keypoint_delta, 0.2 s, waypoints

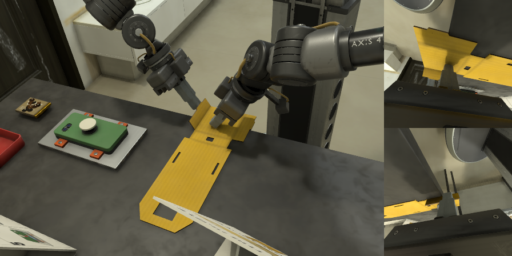R -47 546 687, 51 82 -25, 44 0 90, 0. L 0 552 625, -49 84 24, -43 0 -90, 0. Base. Camera 570, -7 67 74, 100 10 0

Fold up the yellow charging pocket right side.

R507497495497502502497502502 L499507500502502500502502500
